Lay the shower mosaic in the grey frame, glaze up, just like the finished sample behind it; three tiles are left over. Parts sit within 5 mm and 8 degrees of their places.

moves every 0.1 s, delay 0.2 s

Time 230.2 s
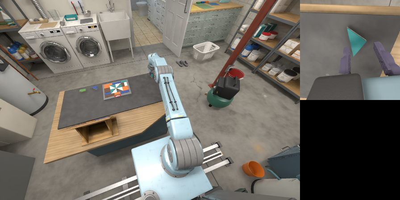C553 R501681459488597520584500554045e519607372

hold
hold
R500500500500500501486
hold
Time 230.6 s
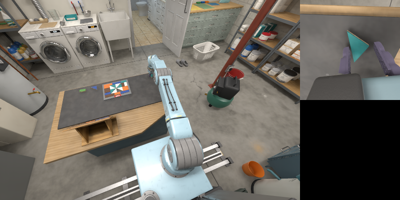C553 R500684459488597520584500554045e519610372

hold
hold
R500500500500500500493
hold
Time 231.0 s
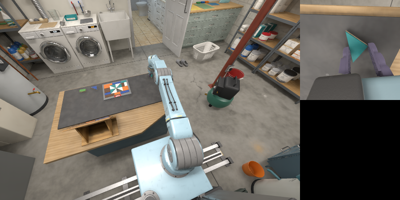C553 R501684459487597520584500554035e520609372

R500499500
R501492499
R501484496500502500500
R497485493499509500500
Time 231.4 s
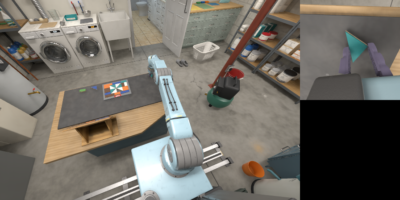C553 R501683459487597520584501554034e520608372

R492491490496516500500
R486494487494525501500
R482493484493532501500
R480494481493535501500
